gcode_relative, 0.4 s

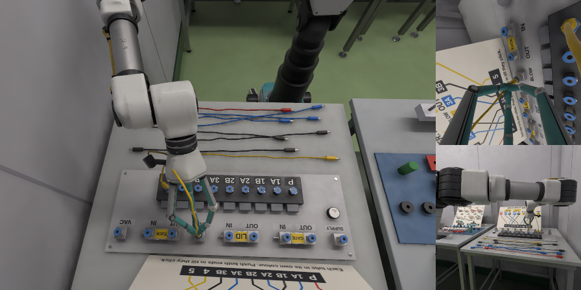R 703 -437 89, 66 6 -75, -54 74 -41, 0, tips 0 -5 199, -1 3 198, -5 2 199. Base. Camera 762 -381 654, -43 0 -90, 3 100 -1

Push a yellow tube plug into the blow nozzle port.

G91 G1 X1.5 Y0.6 Z7.4 A0.0 B0.0 C0.0 S43.9
M100 (thumb) 0.0 -3.1 2.0
M100 (index) 3.3 1.8 3.5
M100 (middle) -3.2 2.6 3.4
